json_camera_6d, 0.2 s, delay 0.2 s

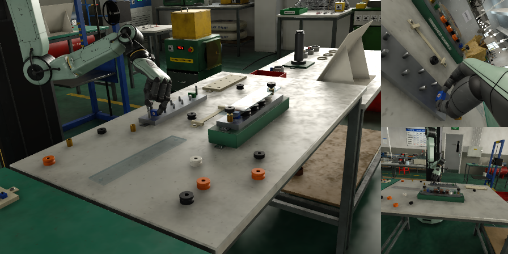R -115 -60 1245, -10 99 9, 79 13 -60, 9, tips 20 36 148, 21 75 150, 8 54 76, -14 52 67. Base. Camera 435, -6 -93 -37
{"arm": {"position": [-0.115, -0.060, 1.245], "rotation": [0.610, -0.013, 0.792, 0.786, 0.132, -0.604], "gripper": 0.009, "thumb": [0.020, 0.036, 0.148], "index": [0.021, 0.075, 0.150], "middle": [0.008, 0.054, 0.076], "ring": [-0.014, 0.052, 0.067]}, "base": [0.000, 0.000, 0.000]}

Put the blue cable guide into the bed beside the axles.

{"arm": {"position": [-0.115, -0.061, 1.245], "rotation": [0.610, -0.013, 0.793, 0.787, 0.133, -0.603], "gripper": 0.012, "thumb": [0.019, 0.034, 0.148], "index": [0.021, 0.078, 0.150], "middle": [0.008, 0.053, 0.076], "ring": [-0.014, 0.051, 0.068]}, "base": [0.000, 0.000, 0.000]}
